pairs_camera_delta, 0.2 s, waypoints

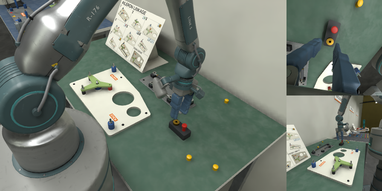R 122 73 866, -11 82 56, -80 26 -54, 37. Base. Camera 684, -1 -77 -64

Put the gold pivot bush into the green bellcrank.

position x=-3 y=+14 z=+7
